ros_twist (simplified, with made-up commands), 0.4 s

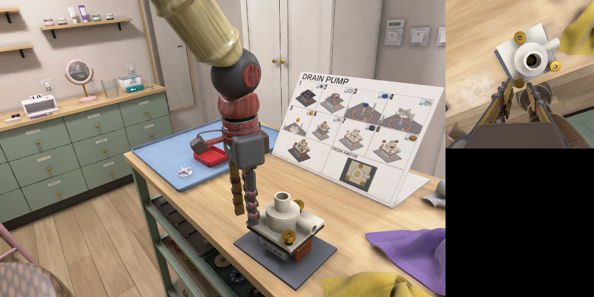R 523 -22 101, 1 0 -100, -39 -92 0, 32. Camera 209 -385 466, 54 73 -42, 77 -63 -11

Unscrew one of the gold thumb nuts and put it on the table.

twist: {linear: {x: 0.016, y: 0.012, z: 0.001}, angular: {x: 0.02, y: 0.01, z: -2.17}}
gripper: {position: 0.018}
